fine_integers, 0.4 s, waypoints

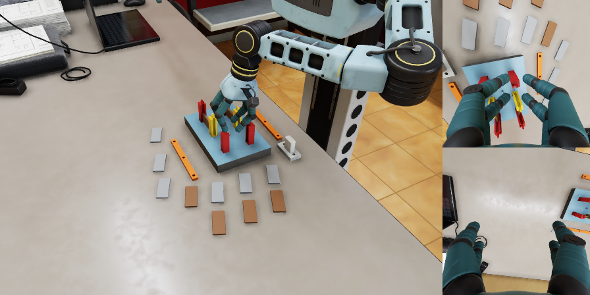R 382 -360 313, 0 0 -100, 0 100 0, 112, tips 19 -66 131, 19 66 131, -19 66 131, -19 -66 131. L 446 111 132, 20 -10 -97, 93 -31 22, 19, tips 19 17 131, 19 -18 131, -19 -18 131, -19 17 131. Camera 870 690 680, -42 -62 -66, -82 58 -2
38213,-35982,31293,-14,-31404,12,11170,1857,-6588,13114,1857,6571,13121,-1857,6571,13121,-1857,-6575,13119,44579,11143,13224,23810,17147,1560,1891,1872,1749,13076,1857,-1762,13143,-1857,-1774,13128,-1857,1728,13094

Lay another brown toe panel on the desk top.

38214,-36062,31272,-14,-31416,7,11170,1857,-6583,13117,1857,6567,13123,-1857,6567,13123,-1857,-6567,13123,35689,-78,12452,24033,20258,-75,1907,1873,1791,13076,1857,-1759,13148,-1857,-1807,13099,-1857,1733,13095
